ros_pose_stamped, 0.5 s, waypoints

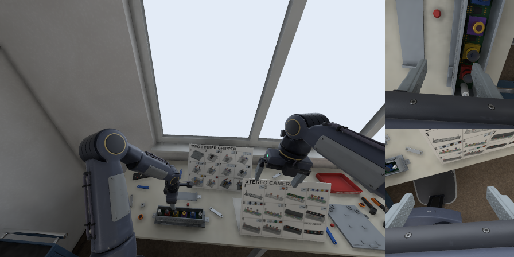R 400 -197 428, 0 0 -100, 0 -100 0, 110. L 399 207 106, 0 0 -100, -98 -17 0, 67. Base. Camera 59 21 831, 81 20 -55, 24 -97 0
right_pose: {position: {x: 0.3999, y: -0.1972, z: 0.4283}, orientation: {x: -1.000, y: 0.000, z: 0.001, w: 0.000}}
right_gripper: {position: 0.1100}
left_pose: {position: {x: 0.3991, y: 0.2070, z: 0.1063}, orientation: {x: 0.766, y: -0.643, z: -0.002, w: 0.001}}
left_gripper: {position: 0.0666}
base: {forward: 0.0000, left: 0.0000, turn_left: 0.000}

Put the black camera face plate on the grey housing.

right_pose: {position: {x: 0.4000, y: -0.1970, z: 0.4283}, orientation: {x: -1.000, y: 0.000, z: 0.001, w: 0.000}}
left_pose: {position: {x: 0.5384, y: 0.3535, z: 0.1214}, orientation: {x: 0.814, y: -0.580, z: -0.002, w: -0.001}}
base: {forward: 0.0000, left: -0.0001, turn_left: 0.000}
